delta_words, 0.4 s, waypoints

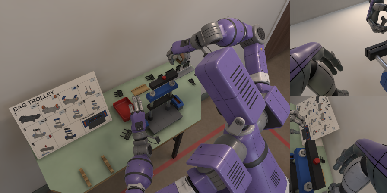R 176 820 841, 2 98 18, -98 -1 18, 28, tips 15 25 124, 24 68 125, 6 68 125, -10 41 66. L -11 957 712, -26 -1 97, 2 100 1, 42, tips 14 -18 124, 24 -75 126, 6 -75 125, -10 -40 66. Base. Camera 1223, 3 79 61, 100 -3 0

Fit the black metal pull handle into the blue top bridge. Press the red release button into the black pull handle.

R right 14 up 11 away 10 tipaway 0 close 1t500500500i500500500m500500500r500500499 L left 11 down 6 near 8 tipaway 0t500501500i500500500m500499501r500500500 B500500500
